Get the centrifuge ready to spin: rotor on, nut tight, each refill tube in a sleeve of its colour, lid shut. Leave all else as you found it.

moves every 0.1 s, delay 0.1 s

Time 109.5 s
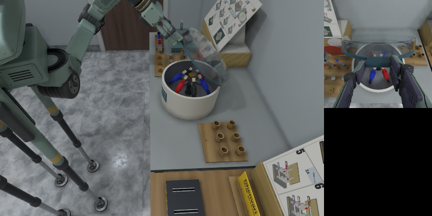C551 R509601417568573504505501400050e419608466

R473545497499501511500
R478547497499501511500
R481550498499501511500
R487546498499501511500
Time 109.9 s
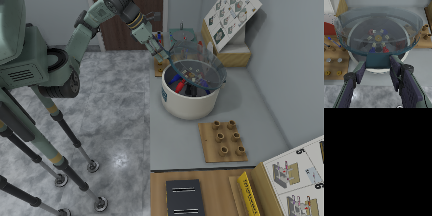C551 R498620416556582504505501400050e411616469

R491541498499501511500
R494535498499501509500e497506500
R496529498499501507500e491497500
R498521498499501506500e495496500
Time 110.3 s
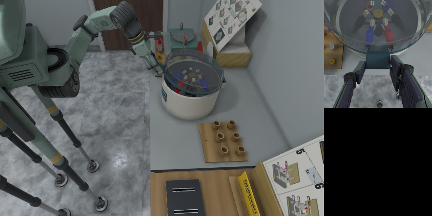C551 R493637416545589503505501400050e407622469

R499516498499501505500e500500500
R500512498498501504500
R501509498498501503500
R501507498499501503500
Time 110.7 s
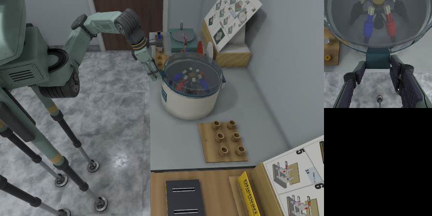C551 R493644416539592503505501400050e406621469

R501505498499501502500
R501504498499501502500
R501504498
R500504498499501502500
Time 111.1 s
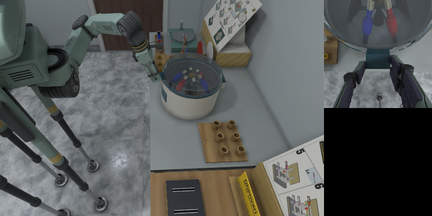C551 R493646416537593503505501400050e407622469

R500504498
R500503498499501502500
R501503498
R501503499499501502500
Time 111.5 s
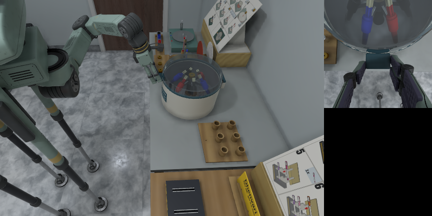C551 R493648416535593503505501400050e407622469

R501504499
hold
hold
R500505498499501501516
R499503499
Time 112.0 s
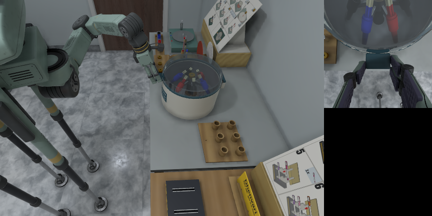C551 R493648416535594503505501400050e407622469

R496495499
R494481500
R493467501
R494459501e496467495
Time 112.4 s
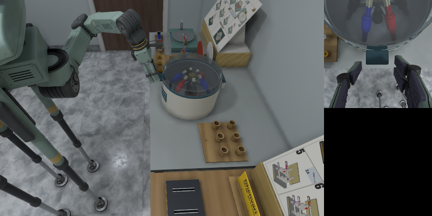C551 R490643415534594502504500400066e406621469

R497455501e493459493
R499455501e498463492
R500466501
R501477501
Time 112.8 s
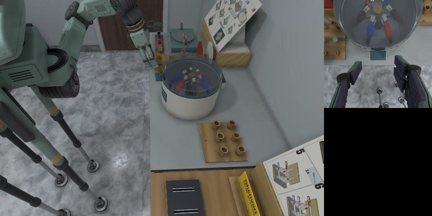C551 R489625416534594502504501400066e405606467

R500488501
hold
hold
hold
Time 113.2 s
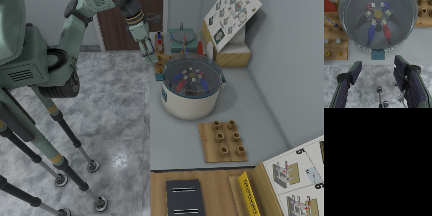C551 R489620416534594502504500400066e405603466

hold
hold
hold
hold
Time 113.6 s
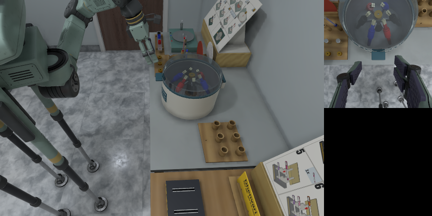C551 R489620416534594502504500400066e405603466

hold
hold
hold
hold
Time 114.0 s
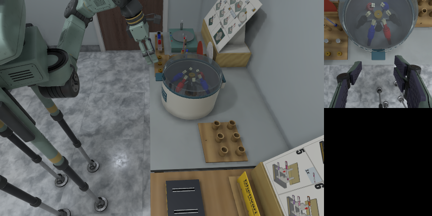C551 R489620416534594502504500400066e405603466

done
